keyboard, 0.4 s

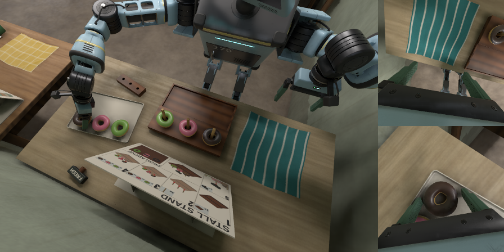R -487 686 361, -43 87 -25, -49 0 87, 96. L 363 484 315, 0 100 0, -94 0 34, 110. Base. Camera 1509, 0 91 42, 100 0 0

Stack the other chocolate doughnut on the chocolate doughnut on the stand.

R> x4
